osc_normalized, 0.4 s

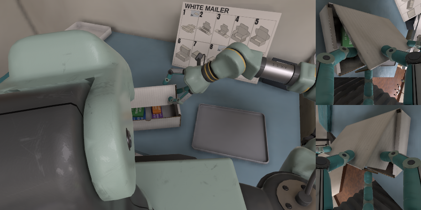R 475 -84 1017, 26 67 -69, -47 -54 -70, 52, tips 0 -38 146, 28 18 146, -26 15 145. L 470 97 1015, 29 -66 -69, 49 -52 70, 52, tips 0 36 146, 26 -17 146, -29 -17 146. Base. Camera -13 -47 1511, 65 3 -76, -3 -100 -6

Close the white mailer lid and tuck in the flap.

[-0.073, -0.006, -0.153, 0.006, -0.325, -0.001, 0.31, 0.000, 0.000, 0.000, 0.000, 0.000, 0.000, 0.000, 0.000, 0.000, -0.078, 0.016, -0.153, 0.018, -0.336, 0.008, 0.49, 0.000, 0.000, 0.000, 0.000, 0.000, 0.000, 0.000, 0.000, 0.000, 0.000, 0.000, 0.000]
